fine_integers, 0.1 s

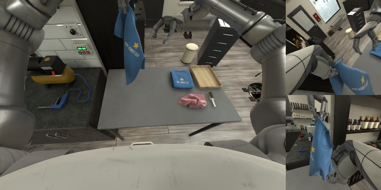R 699 -131 391, -34 49 -80, 62 76 20, 54, tips 13 15 134, 24 86 135, 6 86 135, -12 86 131. L 691 47 522, 0 0 -100, -94 34 0, 0, tips 17 -44 135, 24 -56 136, 8 -55 136, -11 -52 132. Base. Camera 127 -5 681, 54 -3 -84, -5 -100 0
69940,-13098,39077,-7857,-24621,-5221,5417,1284,1544,13375,2425,8584,13497,623,8578,13510,-1158,8628,13113,69103,4692,52246,17975,-25748,3,0,1733,-4371,13505,2419,-5647,13637,770,-5501,13622,-1107,-5177,13158,0,0,0

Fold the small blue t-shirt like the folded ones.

70085,-13271,38430,-8421,-23951,-4705,5384,1297,1533,13350,2429,8639,13489,614,8534,13499,-1156,8645,13116,69084,4686,52268,17964,-25739,-1,0,2029,-6944,12492,2178,-3974,12980,573,-4577,13219,-1108,-5248,13155,4,-3,-1
